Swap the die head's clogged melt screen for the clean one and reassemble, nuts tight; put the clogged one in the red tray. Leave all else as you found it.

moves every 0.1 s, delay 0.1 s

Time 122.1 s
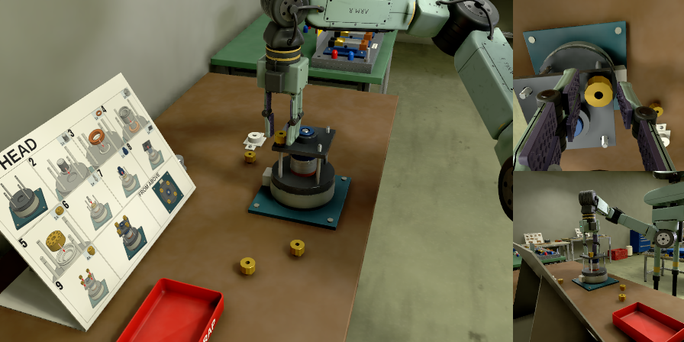C534 R512617461500600500415500553037e599571478

R500500500500542500482e499502501
hold
R500500500500491500500
R501500500500465500500
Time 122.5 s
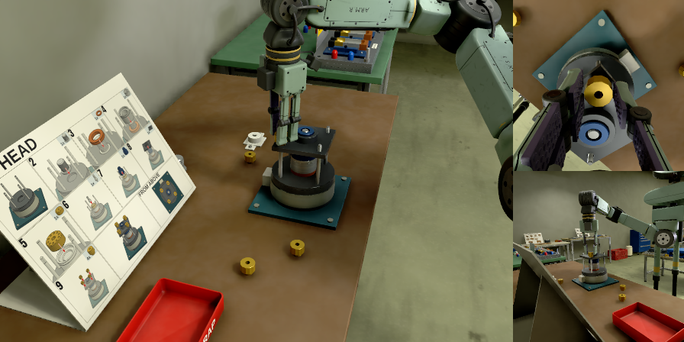C534 R512617461500600500448500585027e600569478

R501499499500449500500
R501500499500446500500e494521508
R500500500500445500500
R500500500500445499500
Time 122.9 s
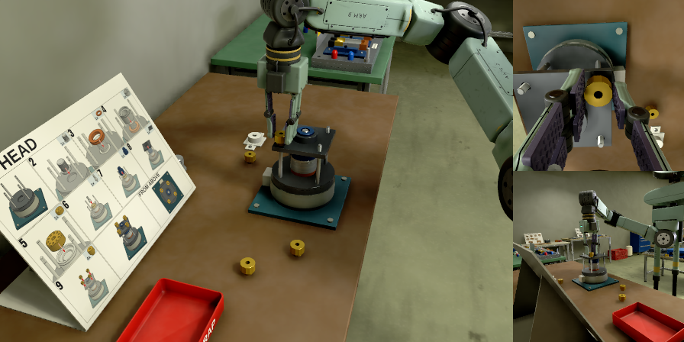C534 R512617461500600500404500528026e598576480

R500500500500445500500e497507502
R500500500500444500490e498501500
R500500500500445500500e499500500
R500500500500445500500e499498499
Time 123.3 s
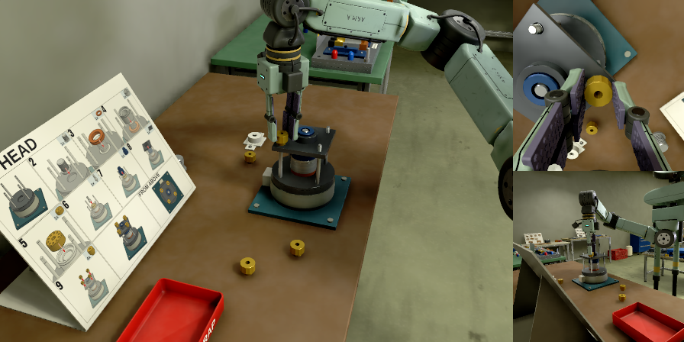C534 R512617461500600500414500449026e597580482

R500500500500444500500
R500500500500445500500e499498499
R500500500500445500500
R500500499500446500500e500497499
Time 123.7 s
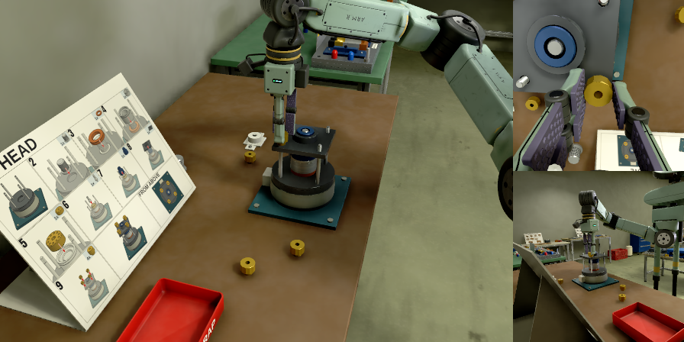C534 R512617461500600500480500402026e597580482

R499500499500445500500e500498499
R499500499500446500500e499500500
R499500500500445500500e500499500
R499500499500444500500
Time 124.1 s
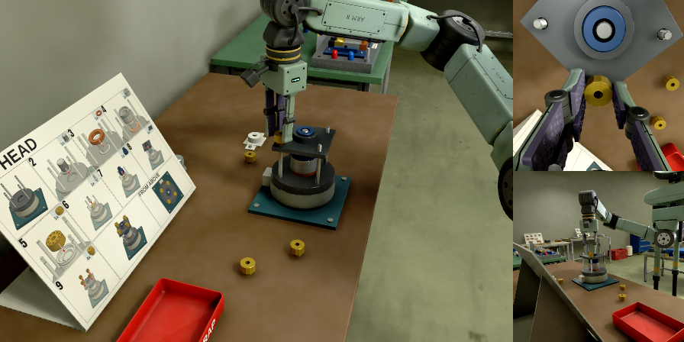C534 R512617462500600500567500426026e596580482

R499500499500446500500e501500500
R499500499500445500500e501500500
R500500499500445500500e502497499
R500500499499444500500e501499500
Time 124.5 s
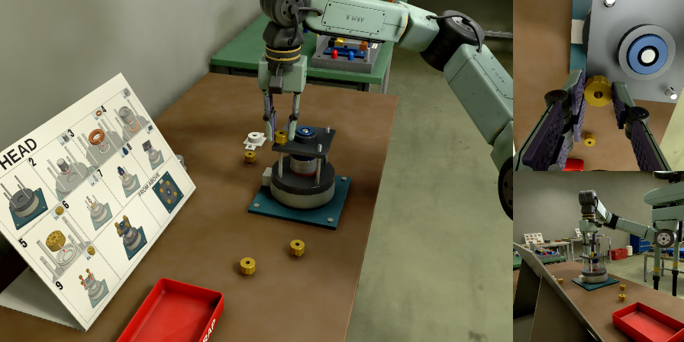C534 R512617462500600501599500488026e596580482

R500500499499445500500e500500500
R500500499500445500500e500499500
R500500499500445500500e499503501
R500501499500444500500e500500500
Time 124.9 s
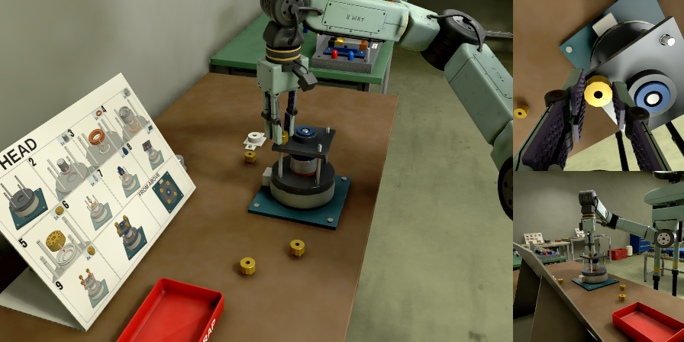C534 R512617462500600500576500565026e597580482

R500501499500445500500e499501500
R500501499500444499500
R500501499500458499500
R500501499500480500500
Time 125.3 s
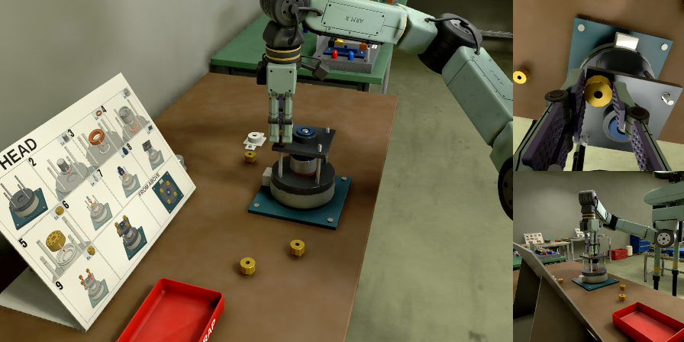C534 R512617461500600500506500600026e596582482

R500501499500495500500
hold
hold
R500501499500500500514
R500501499500500500510
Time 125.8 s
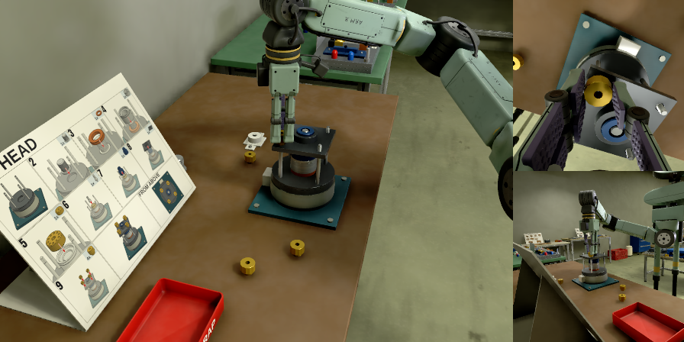C534 R512617461500600500495500600026e595583483

hold
hold
hold
hold
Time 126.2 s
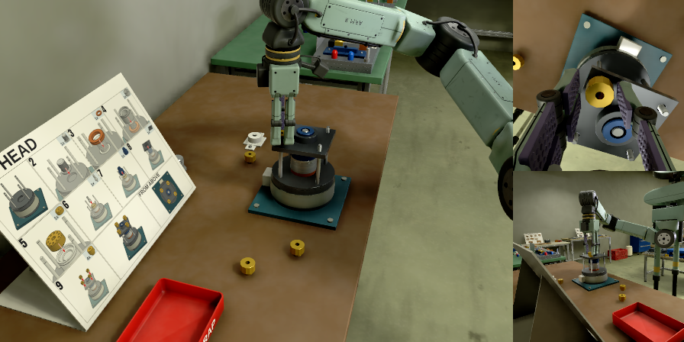C534 R512617461500600500495500600036e595584483

R500499500500513500500
R500499500500535500500
R501500500500550500500
R501500500500554500500e507482495
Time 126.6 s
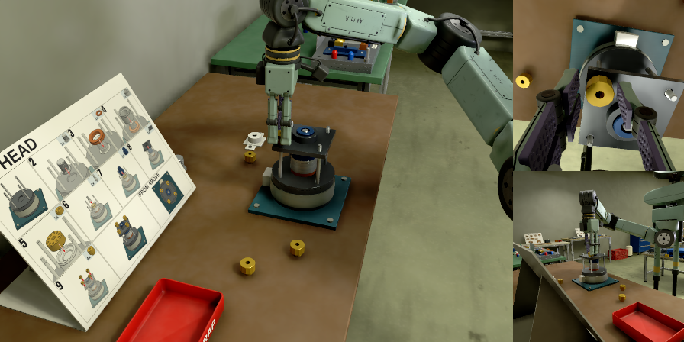C534 R512617461500600500529500596036e596582482

R500500500500555500500
R500500500500554500500
R500500500500555501500
R500499500500555501500e504490496
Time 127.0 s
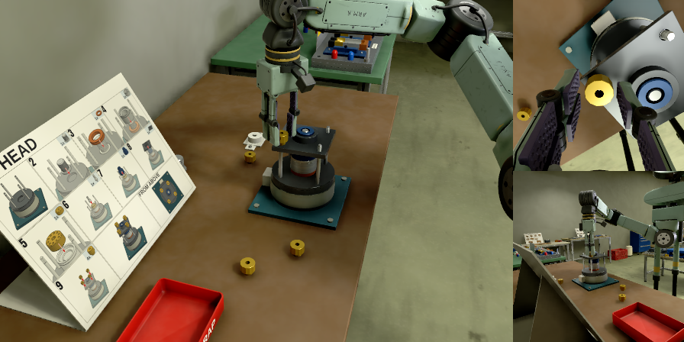C534 R512617461501600500590499544036e598574480

R500499501500556500500e502494497
R500500500499556500500e500501500
R500500500500555500500e501500500
R500500500500555500500e500502501
